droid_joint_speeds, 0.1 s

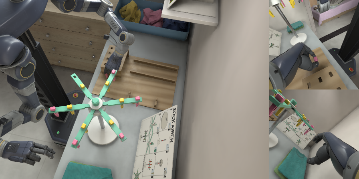R joints 105 19 -10 109 86 -108 -64, 254 -476 1056, 59 -2 -81, 79 21 57, 70, tips 15 4 125, 24 89 126, 6 89 125, -10 40 66, -21 39 60. L joints 57 53 -97 98 94 -80 -46, 306 96 893, -37 2 -93, 6 100 0, 7, tips 15 -31 125, 15 -62 125, 7 -45 65, -10 -42 58, -21 -41 52. Torso joints 629. Base. Camera 623 -575 1893, -10 50 -86, 97 25 3

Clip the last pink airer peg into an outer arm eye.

[0.00, 0.00, 0.00, 0.00, 0.00, 0.00, 0.00, 0.26, 0.000, 0.000, 0.000, 0.000, 0.000, 0.000, 0.000, 0.000, 0.000, 0.000, 0.000, 0.000, 0.000, 0.000, 0.000, -0.03, 0.02, 0.04, -0.01, 0.02, -0.02, 0.01, 1.00, 0.000, 0.000, 0.000, 0.000, 0.000, 0.000, 0.000, 0.000, 0.000, 0.000, 0.000, 0.000, 0.000, 0.000, 0.000, 0.001, 0.000, 0.000, 0.00]
